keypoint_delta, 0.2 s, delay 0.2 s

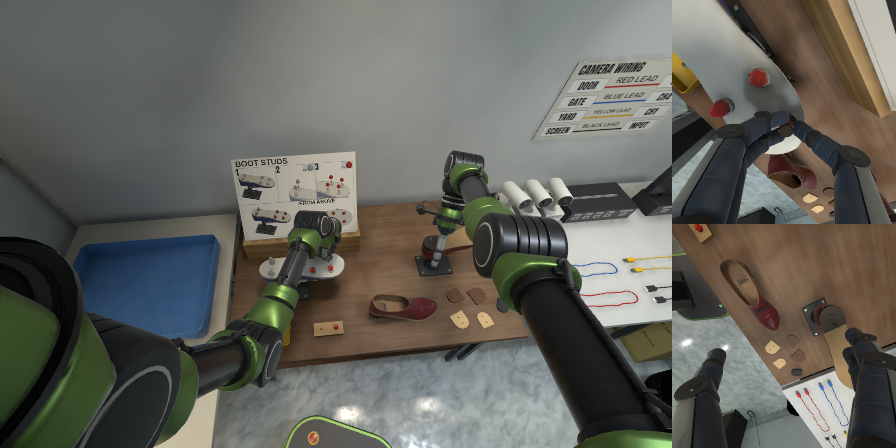R 291 752 503, 0 100 0, 28 0 96, 126, tips 0 -75 146, 12 74 147, -12 74 147. L -25 876 538, -1 100 -4, 58 4 81, 4, tips 0 17 144, 12 -3 145, -12 -5 146. Base. Camera 1841, 0 80 60, 100 0 0

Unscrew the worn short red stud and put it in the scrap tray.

R500500499 L500468500497499501504500507t500489496i500504497m500509496 B500500500
